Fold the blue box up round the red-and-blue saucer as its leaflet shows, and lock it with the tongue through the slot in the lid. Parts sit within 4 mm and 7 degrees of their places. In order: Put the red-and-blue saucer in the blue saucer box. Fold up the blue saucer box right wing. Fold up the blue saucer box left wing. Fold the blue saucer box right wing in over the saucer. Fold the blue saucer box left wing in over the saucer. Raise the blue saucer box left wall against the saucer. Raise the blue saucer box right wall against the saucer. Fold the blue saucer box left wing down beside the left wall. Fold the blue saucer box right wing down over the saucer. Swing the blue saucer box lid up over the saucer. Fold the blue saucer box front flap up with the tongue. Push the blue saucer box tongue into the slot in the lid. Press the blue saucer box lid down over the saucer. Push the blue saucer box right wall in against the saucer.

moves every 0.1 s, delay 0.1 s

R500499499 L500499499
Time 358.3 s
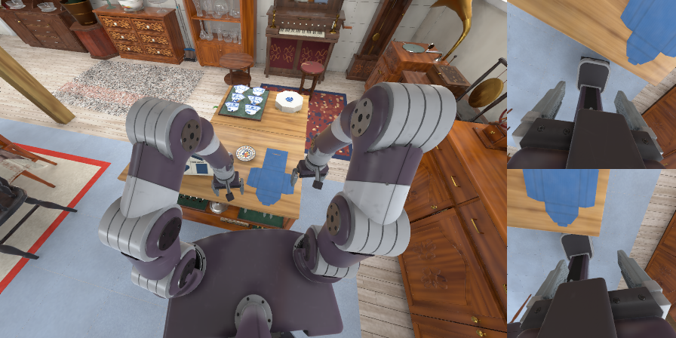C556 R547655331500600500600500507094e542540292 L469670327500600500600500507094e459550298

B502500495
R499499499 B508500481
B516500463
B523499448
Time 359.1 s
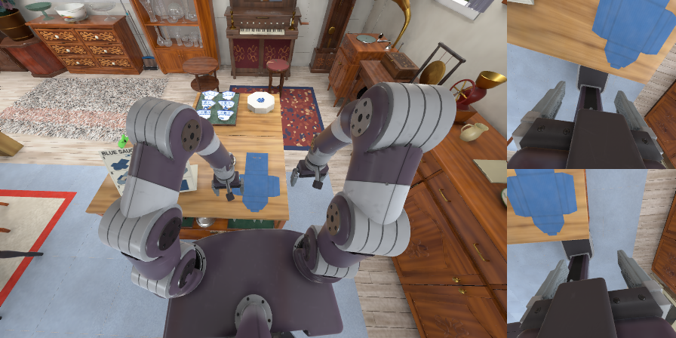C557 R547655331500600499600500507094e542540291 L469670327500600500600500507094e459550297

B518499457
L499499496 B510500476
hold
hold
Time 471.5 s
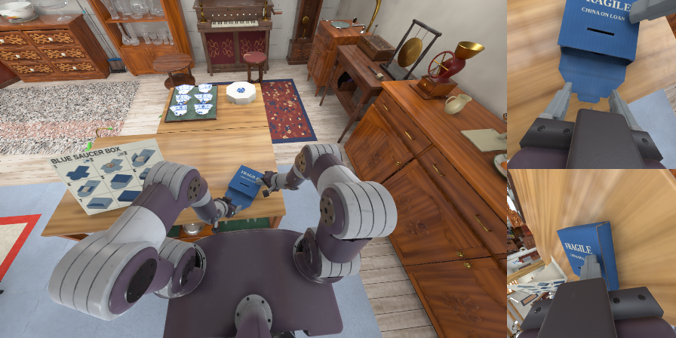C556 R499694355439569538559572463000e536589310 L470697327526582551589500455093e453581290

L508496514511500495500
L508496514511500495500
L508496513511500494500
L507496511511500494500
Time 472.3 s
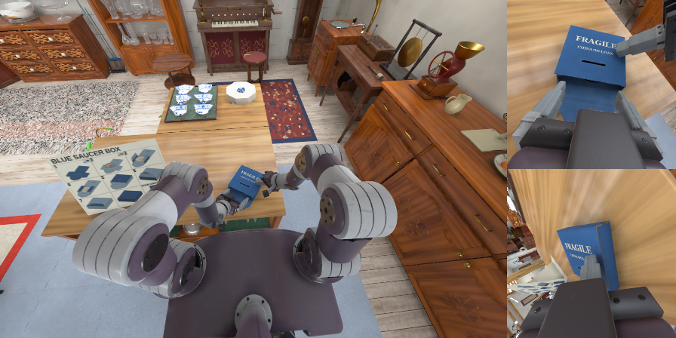C556 R499694355439569538559572463000e536589310 L475695335535564568589500454094e454589295

L488502507500500500472e489502514
L477504515500501500460
L471507518500500500460
L471507516500500500475
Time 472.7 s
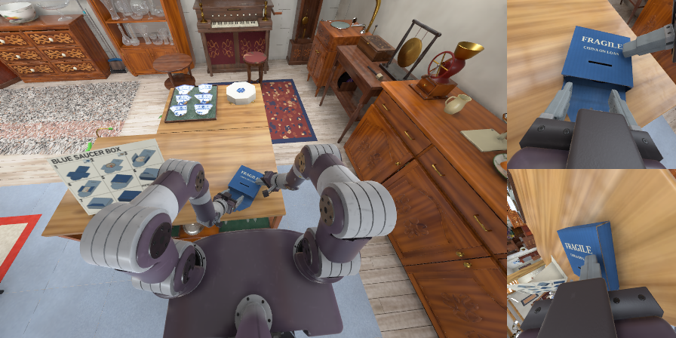C556 R499695355439569538559572463000e536589310 L469697339536564568589500454045e446591300

L475507514
L481507513
L489506512
L494505510
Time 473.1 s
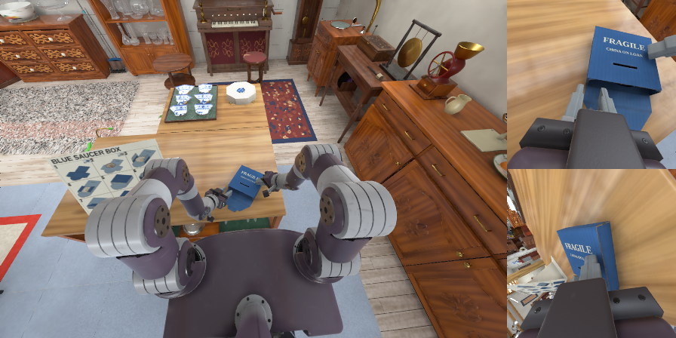C556 R499695355439570538559572463000e536589310 L460700346536564568589500454030e439594303

L499503508
L501501506
L502500503
L502500502
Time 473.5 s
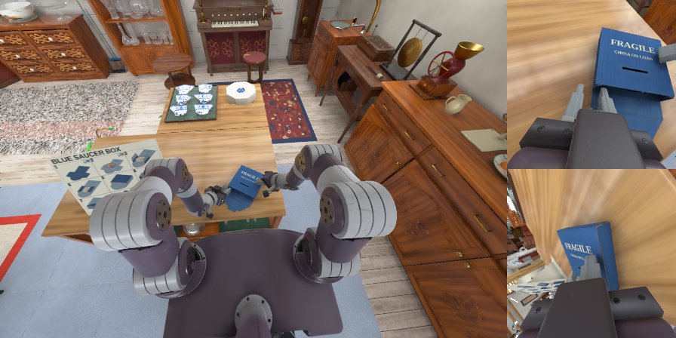C556 R499695355439570538559572463000e536589310 L459701349535564568589500454030e439596304

hold
hold
hold
L499500500
L497500501
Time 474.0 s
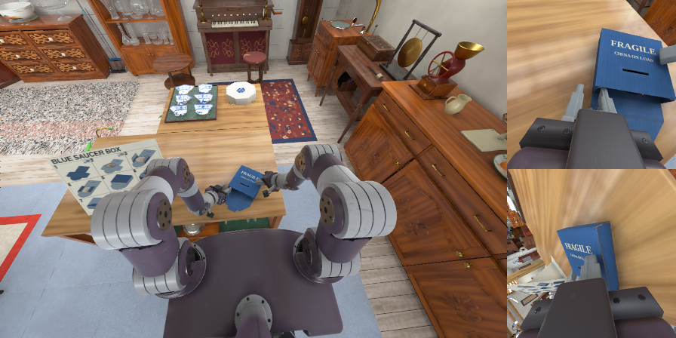C556 R499695355439570538559572463000e536589310 L459702350535564568589500454030e439596304

L496500502
L496500501
L496500501
L497500501
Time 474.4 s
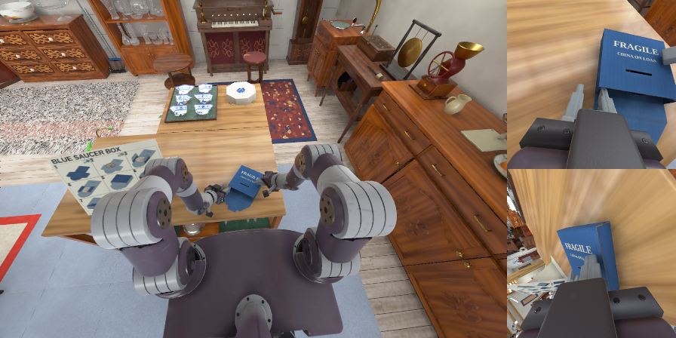C556 R499695355439570538559572463000e536589310 L458702351536564568589500454030e438596304

L498500501
hold
hold
hold
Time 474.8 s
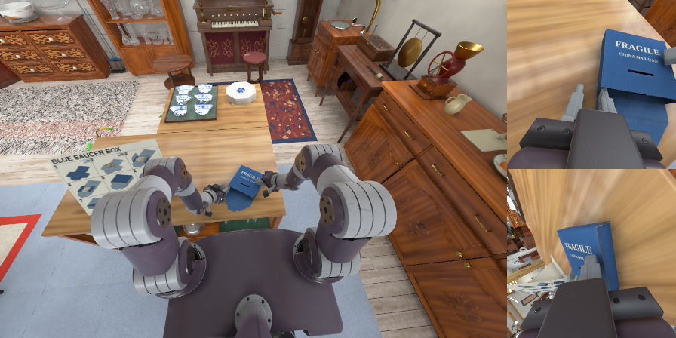C556 R499695355439569538559572463000e536590310 L457702351536564568589499454030e437596305

R500501500 L500499497
R500503500 L499497493500500501493
R500504500 L498493487499500501500
R500505500 L497490484496500502491
L500492483492500504500
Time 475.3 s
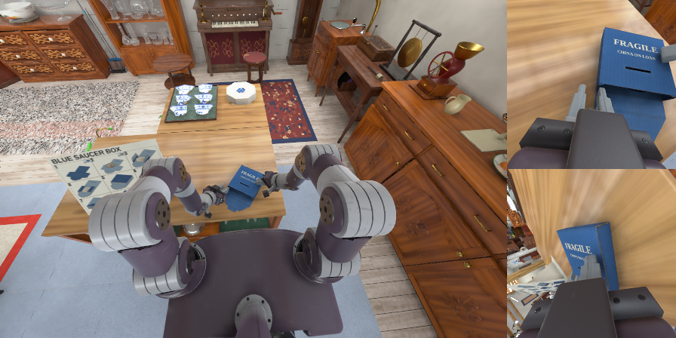C556 R499695356439569538559572464000e536590311 L457700347535565567589500454015e437592303

L503496484489500506494
L505498485487500506500
L506498485487500506493
L505498483487500507500
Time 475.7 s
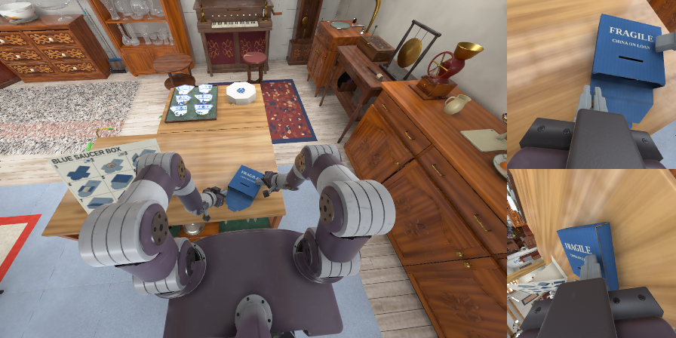C556 R499695356438569538558573464000e536590311 L458698341529578556589500454000e442584301

L504499483487500507500
L504500483486500507500
L505501483486500507500
L505501484487500507500
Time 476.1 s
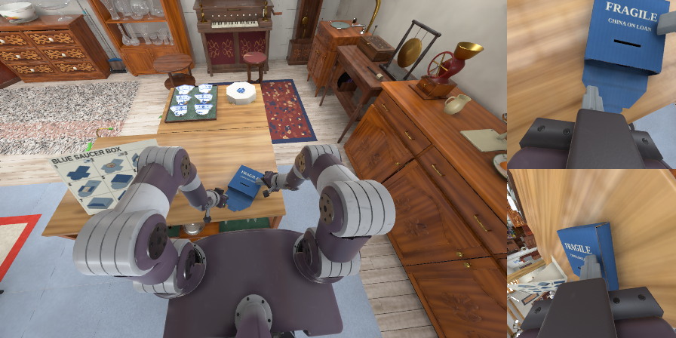C556 R499695356438569538558573464000e536590311 L459698334521589540589500454000e448578300

L505502483487500506500
L504503482487500506500
L503504482487500507500
L504504482487500507500
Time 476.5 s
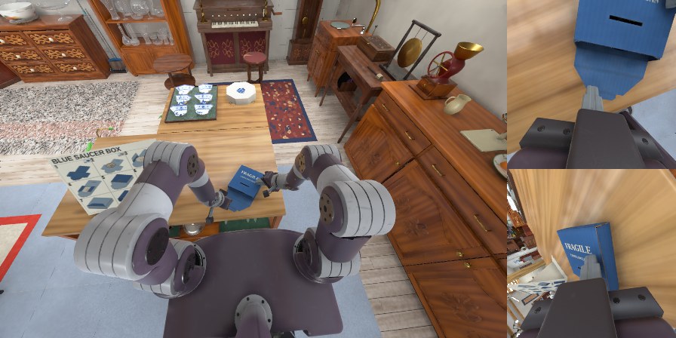C556 R499695356438569538558573464000e536590311 L461699326512596524589500454000e453575300

L505504482486500506500
L505506482486500506500
L504507484488500506500
L502508489492500504500
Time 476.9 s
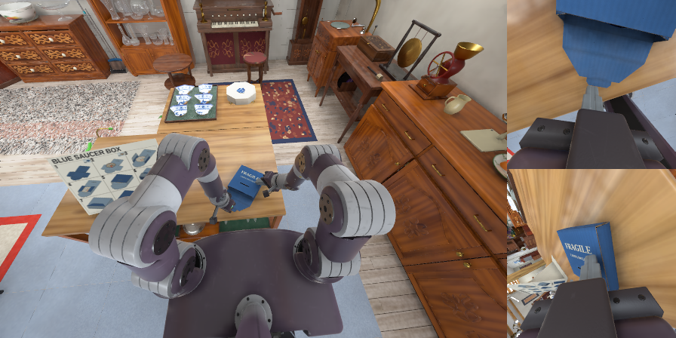C556 R499695356438569538558573464000e536590311 L463701319502600505589500454000e460575307

L500508495
hold
L500502500
hold
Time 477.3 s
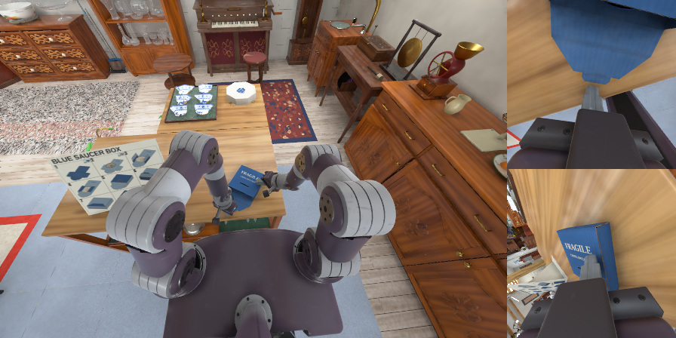C556 R499695356438569538558573464000e536590311 L463704317500600500589500454000e461577309

hold
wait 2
L500499501
hold
L500500501
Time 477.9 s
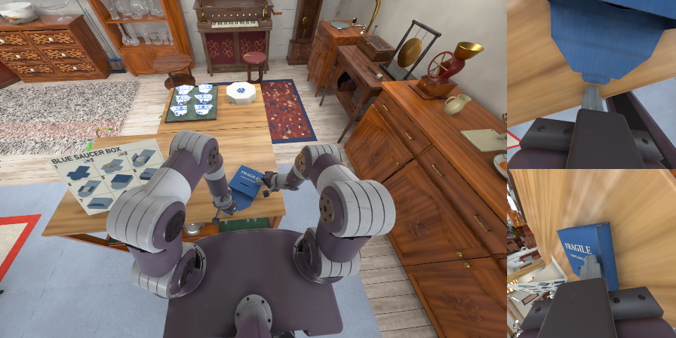C556 R499695356438569538558573464000e536590311 L463704317500600500589500454000e461577309

hold
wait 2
L500501500
L500503500
L501503500
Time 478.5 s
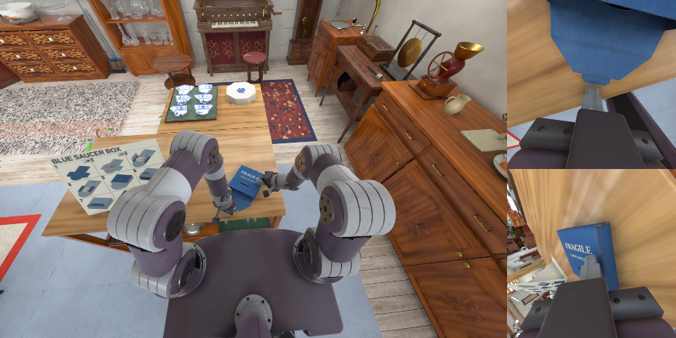C556 R499695356438569538558573464000e536590311 L463705317500600500589500454000e461578309

L502502501
L502501502
L501501502
L501501502
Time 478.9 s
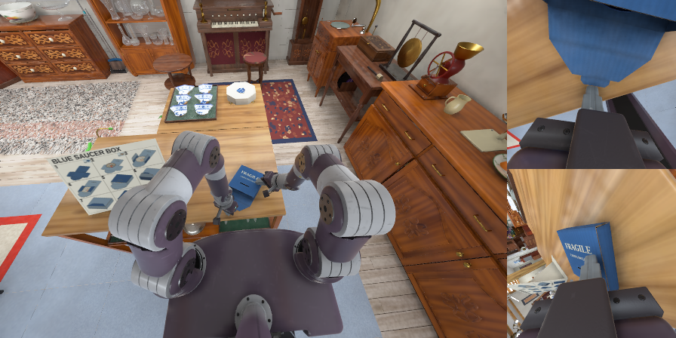C556 R499695356438569538558573464000e536590311 L464705318500600500589500454000e461578310

L501501502
L502500502
L502499502
L502498502
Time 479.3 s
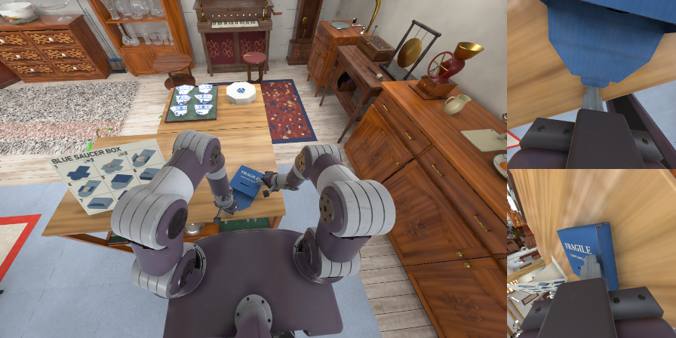C556 R499695356438569538559573464000e536590311 L464705318500600499589500454000e462578310

L502496503
L502496503
L502497504
R499505499 L502497505
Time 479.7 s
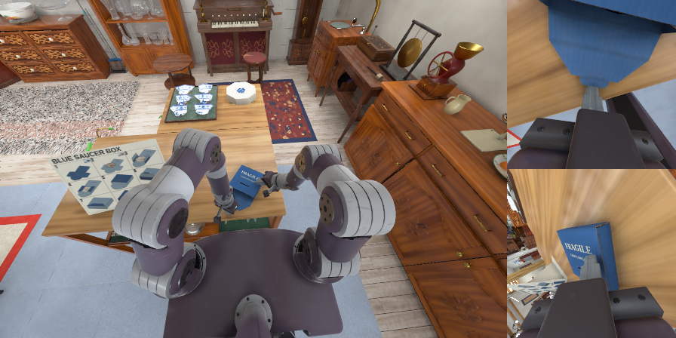C556 R499695356439569539559573464000e536590311 L465704318500600499589500454000e462577311

L503497506
L503497507
L504497508
R499505498
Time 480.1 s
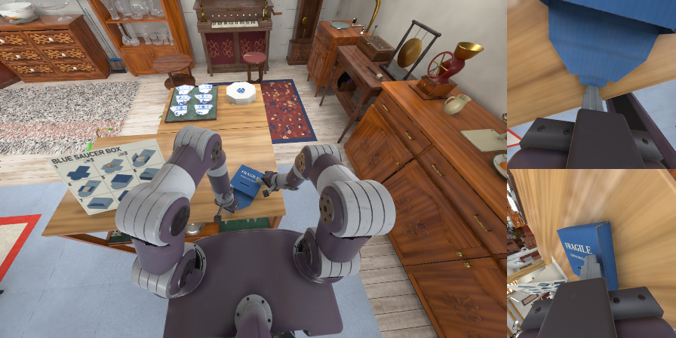C556 R499695356439569539558573464000e536590311 L465703320500600500589500454000e463576312

L500499501
L499499501
hold
hold
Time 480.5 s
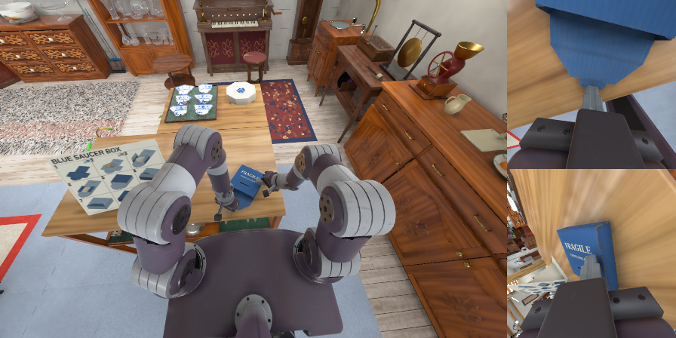C556 R499695356439569539558573464000e536590311 L465702320500600500589500454000e463576312

hold
L498499497500501500500
L495499494
L493500494
L493503495
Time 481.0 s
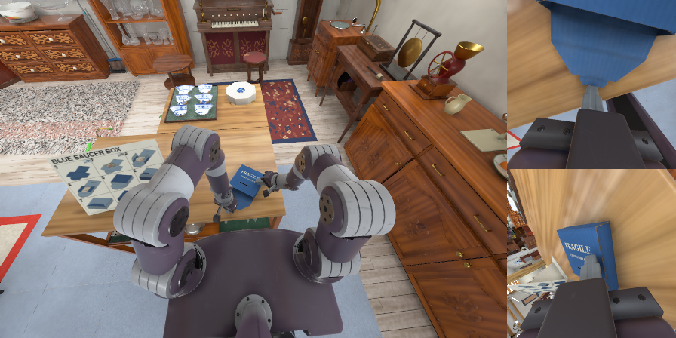C556 R499695356439569539558573464000e536590311 L464702318500600500589500454000e461576310

L495505498
L497505500
L499504501
L500503501
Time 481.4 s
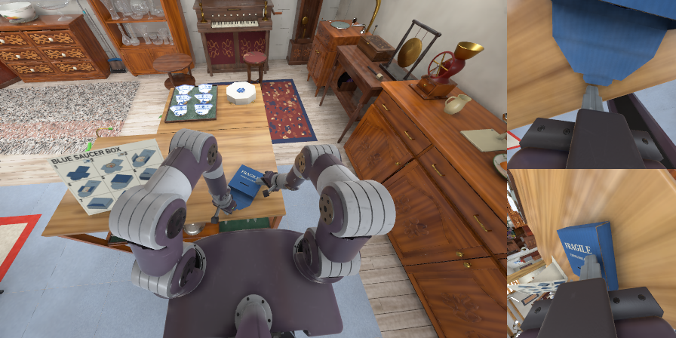C556 R499695356439569539558573464000e536590311 L462705318500600500589500454000e460578310

hold
hold
L500500502
L501500503
L501500503
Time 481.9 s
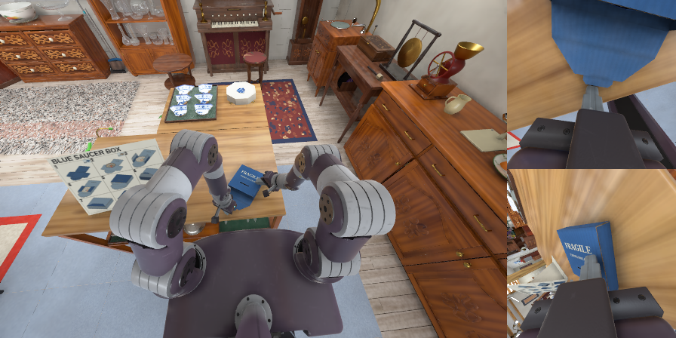C556 R499695356439569539558573464000e536590311 L462705319500600500589500454000e460578311

L500500502
L500498501
L500496501
L501494501
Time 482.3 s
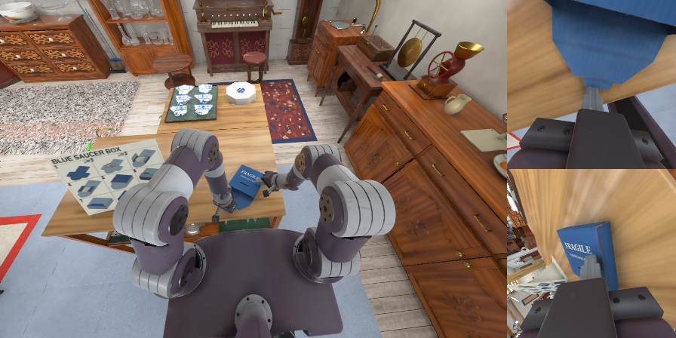C556 R499695356439569539558573464000e536590311 L463704319500600500589500454000e460578312

L501494502
L501493503
L502493503
hold
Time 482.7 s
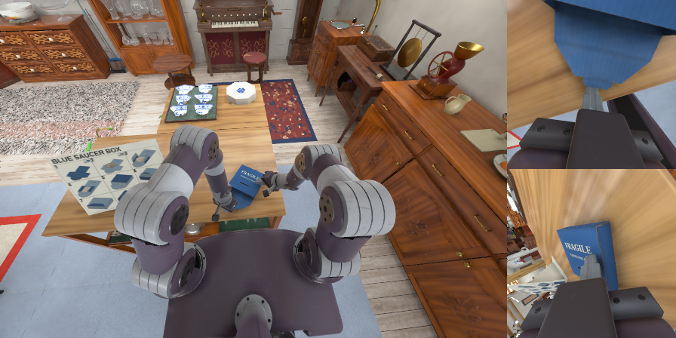C556 R499695356439569539558573464000e536590311 L463702320500600499589500454000e461575312

L501498502
L501499502
hold
hold
L501498503
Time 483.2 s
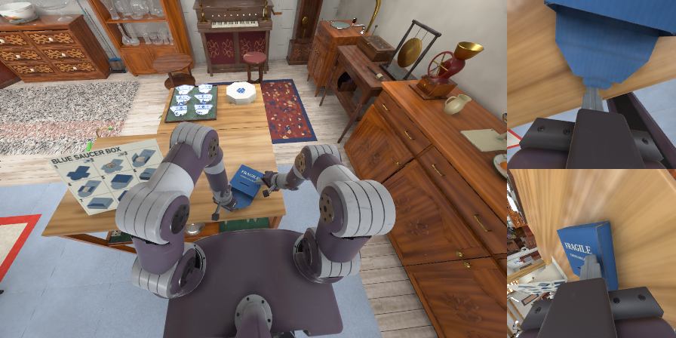C556 R499695356439569539558573464000e536590311 L463701320500600499589500454000e461575312

R499506498 L501497503
L502498504
L502499505
L502499506
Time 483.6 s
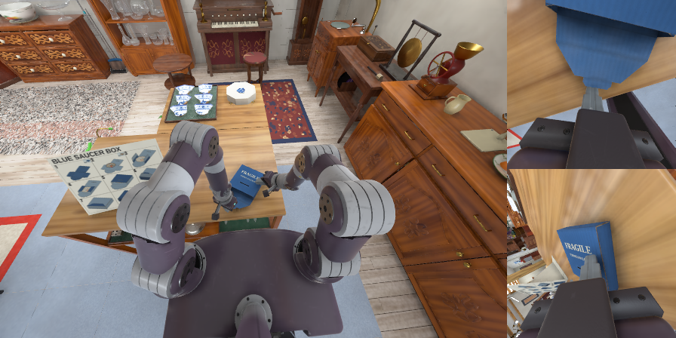C556 R499695356439569539558573464000e536591311 L463700320500600499589500454000e461574313

L503499507
L504500507
L504500508
L503501506
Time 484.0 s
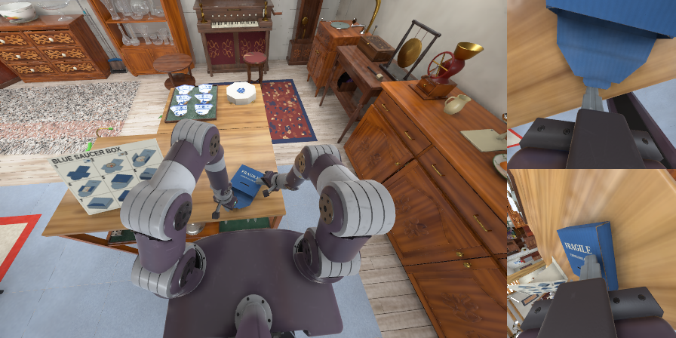C556 R499695356439569539558573464000e536591311 L464700322500600499589500454000e462574315

L502500505
hold
hold
hold
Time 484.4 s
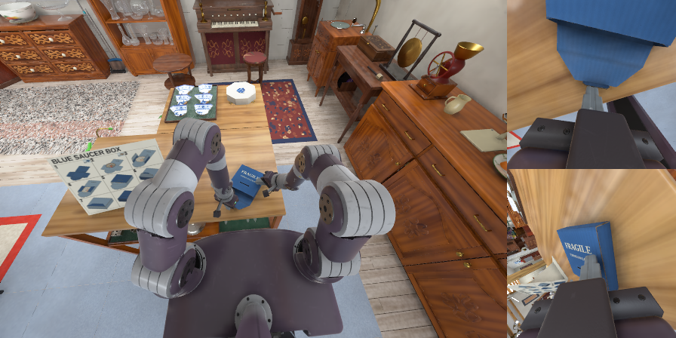C556 R499695356439569539558573464000e536591311 L464700323500600499589500454000e462574315

L500501502
L500502502
L500503502
L501503502
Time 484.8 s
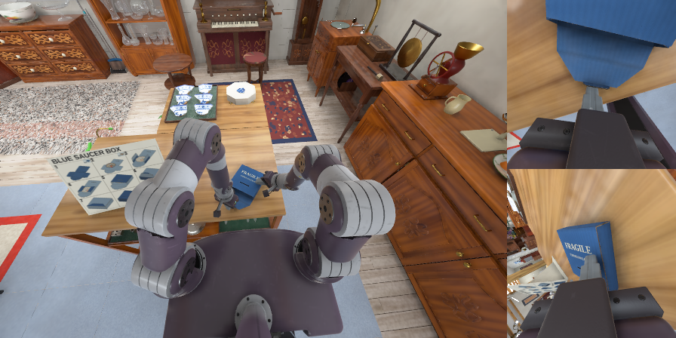C556 R499695356439569539558573464000e536591311 L464701323500600500589500454000e462575316

L501502503501501500500
L502502504
hold
L501501502
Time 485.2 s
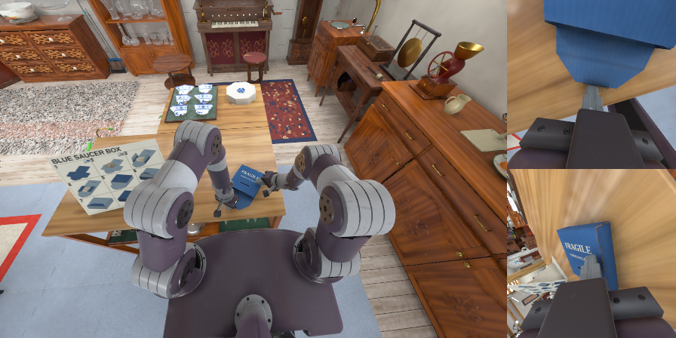C556 R499695356439569539558573464000e536591311 L465702324500600500588500453000e462576315

L501500502
hold
L500500501
hold
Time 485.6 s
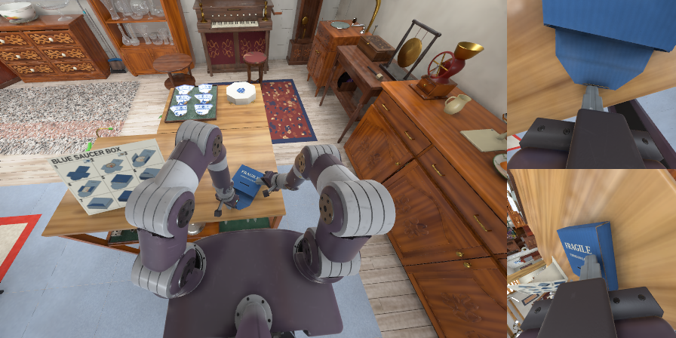C556 R499695356439569539558573464000e536591311 L465702324500600500588500453000e463576315

hold
L499500498
L498500496
L497501494
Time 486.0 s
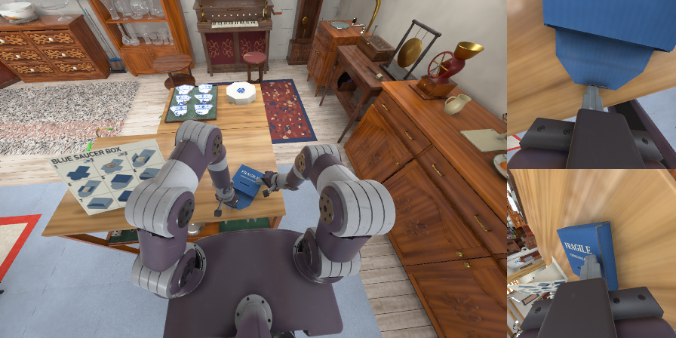C556 R499695356439569539558573464000e536591311 L465702324500600500588500453000e462576315

L497502493
L497503493
L497503493
hold
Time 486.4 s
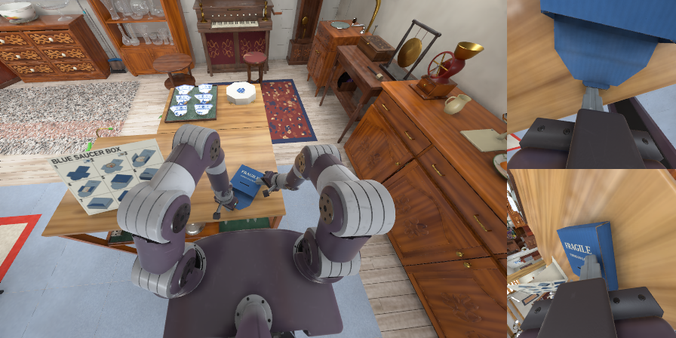C556 R499695356439569539558573464000e536591311 L464703321500600500588500453000e461577312

L498500498
L499500500
hold
hold
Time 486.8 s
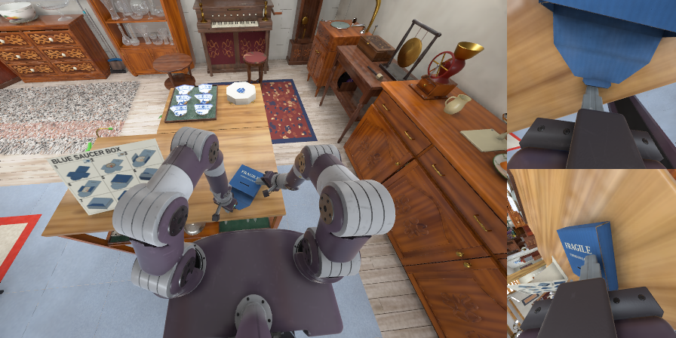C556 R499695356439569539558573464000e536591311 L463704320500600500588500453000e461577311

L500498501
L501496503
L502496505
L503498505
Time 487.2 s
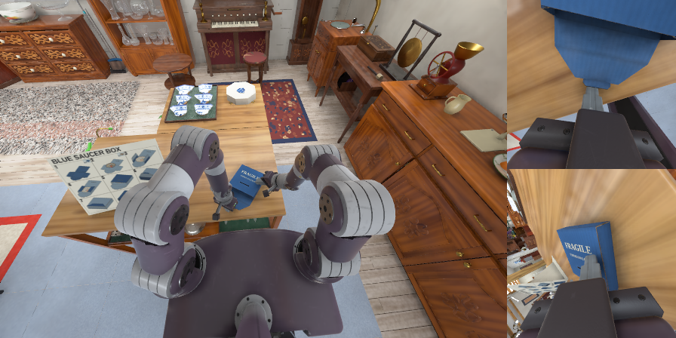C556 R499695356439569539558573464000e536591311 L464703321500600500588500453000e461576313

L504499507
L504500507
L503501507
L503502506
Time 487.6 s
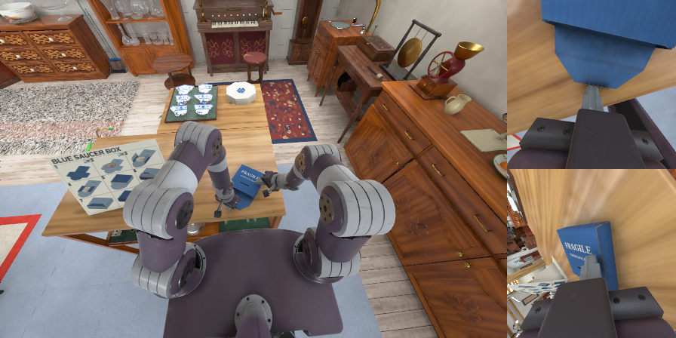C556 R499695356439569539558573464000e536591311 L465703324500600500588500453000e463576315

L503503505
L503503505
L502502505
L502502503
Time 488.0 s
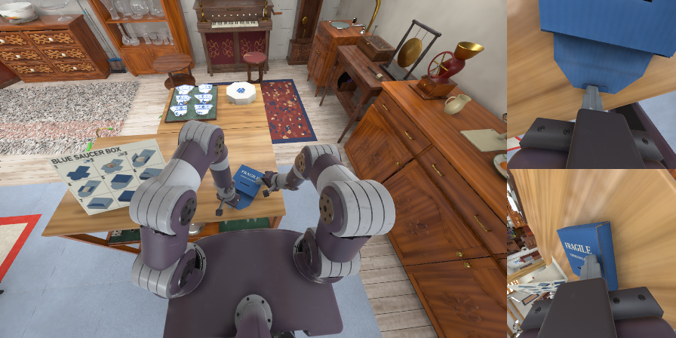C556 R499695356439569539558573464000e536591311 L466704326500600500588500453000e464577317

hold
L500501501
L500501501
hold
hold
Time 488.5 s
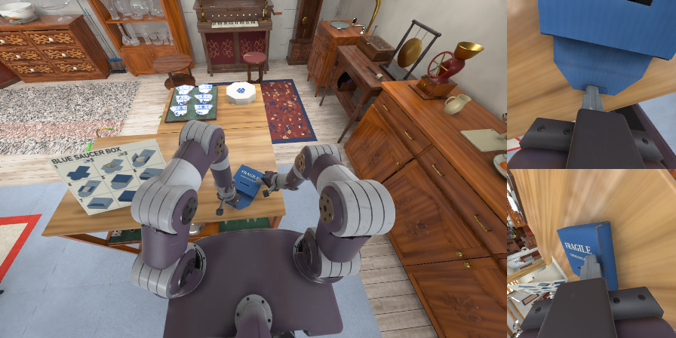C556 R499695356439569539558573464000e536591311 L466704326500600500588500453000e464578317

L499499500
L498497498
L497496495
L497497493
L496498492
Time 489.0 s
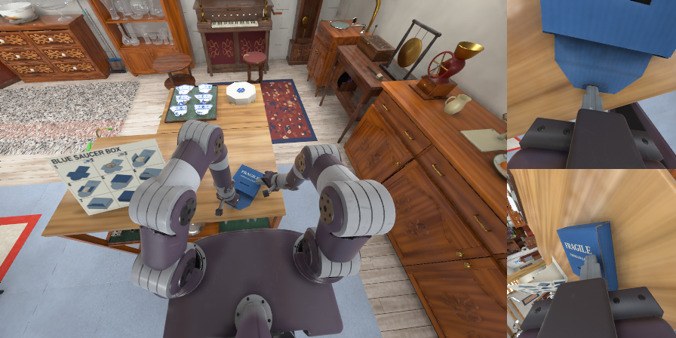C556 R499695356438569539558573464000e536591311 L466703325500600500588500453000e463576315

L495499491
L495501491
L496503493
L498504495
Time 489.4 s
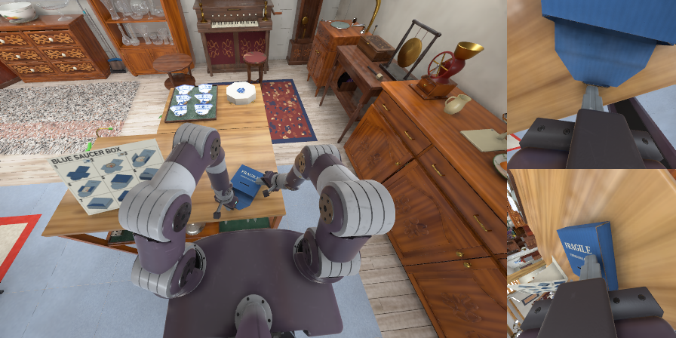C556 R499695356438569539558573464000e536591311 L464703322500600500588500453000e461577312

L499504497
L500503499
hold
hold
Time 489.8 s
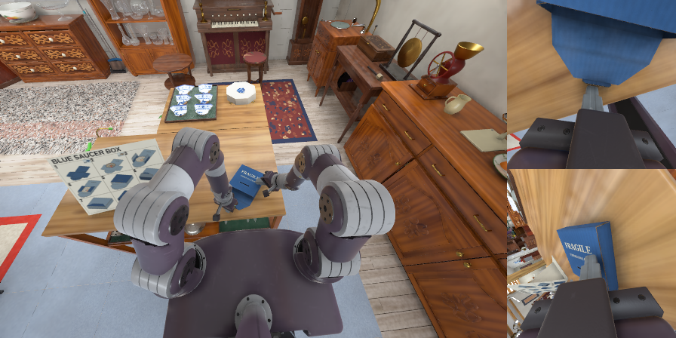C556 R499695356438569539558573464000e536591311 L464704321500600500588500453000e461578312

hold
L499497501
L499495503
L501495506
L504496507
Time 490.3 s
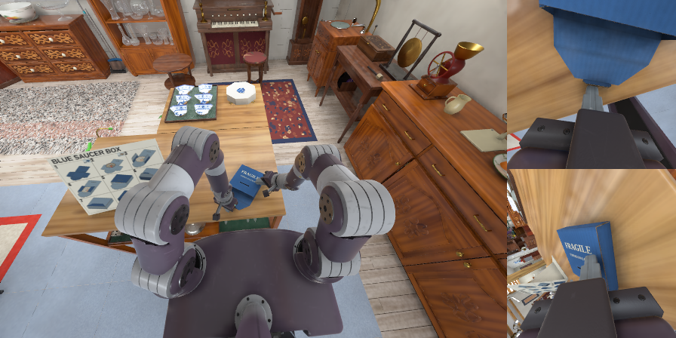C556 R499695356438569539558573464000e536591311 L464703322500600500588500453000e461577313

L505498508
L504501507
L503503507
L502504506
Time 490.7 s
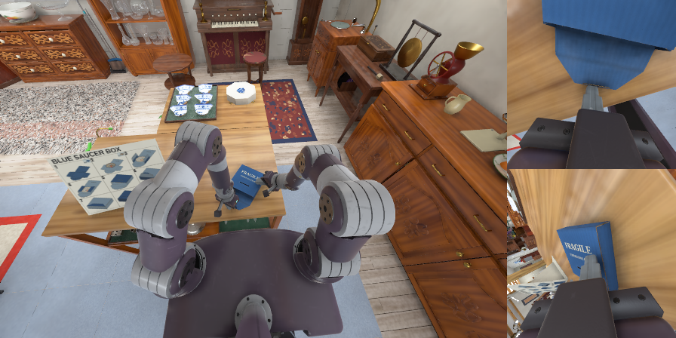C556 R499695356438569539558573464000e536591311 L465703324500600500588500453000e463577316

L502504505
L502504505
L501503503
hold
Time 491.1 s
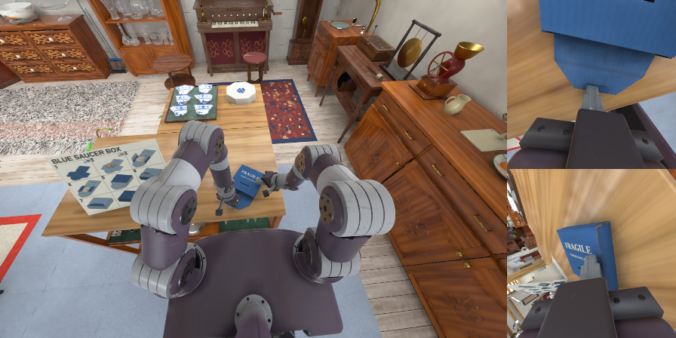C556 R499695357439569539558573464000e536591311 L466704326500600500588500453000e463578318

L501504503
L501503502
L500501501
L499498499
L498496497
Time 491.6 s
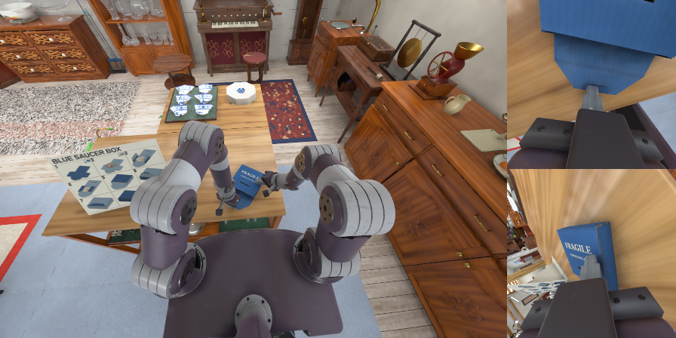C556 R499695356439569539558573464000e536591311 L466704326500600500588500453000e463577317

L497495495
L496497493
L495500492
L496503492
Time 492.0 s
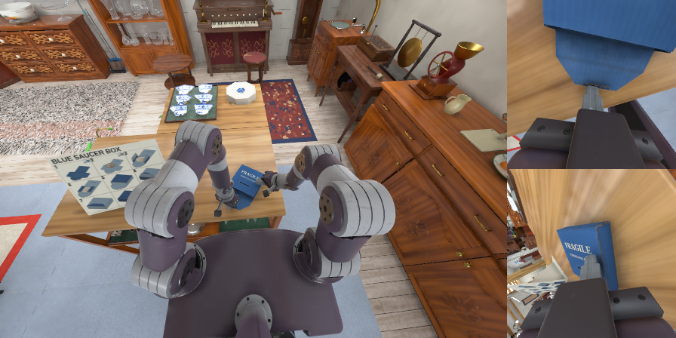C556 R499695356438569539558573464000e536591311 L465703324500600501588500453000e462576314

L497504495
L498505497
L499505499
hold
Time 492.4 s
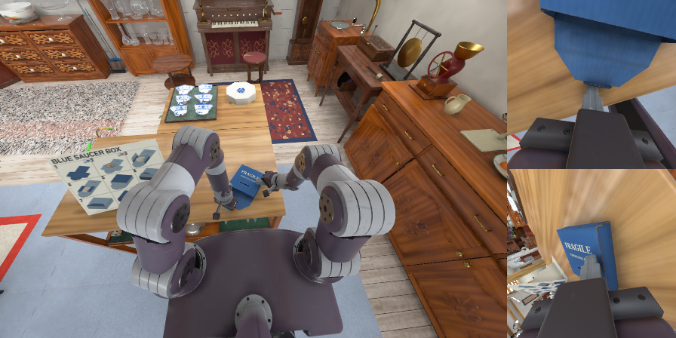C556 R499695356438569539558573464000e536591311 L463705322500600500588500453000e461578313

L500501500
hold
hold
L500501501
L501501502
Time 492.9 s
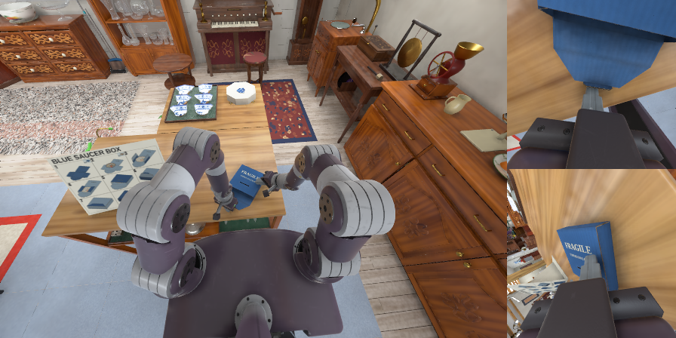C556 R499695356438569539558573464000e536591311 L463705322500600500588500453000e461579313

L502502503
L503501504
L503500505
L502498503
